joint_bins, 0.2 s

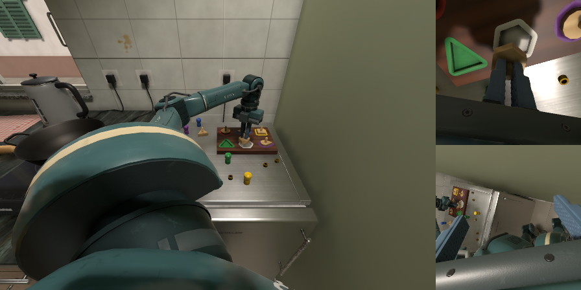R joints 31 132 44 97 -27 99 -126, 187 -237 580, 60 31 -74, -2 -92 -40, 110. L joints 62 68 -53 74 -100 101 30, 455 508 78, -8 -5 -100, 46 -89 1, 9. Torso joints 379. Base. Head 60 38. Camera 73 75 469, 39 68 -62, 87 -50 0

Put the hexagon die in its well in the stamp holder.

128 128 128 128 128 128 128 255 130 120 126 116 123 127 122 0 128 128 128 128 128 128
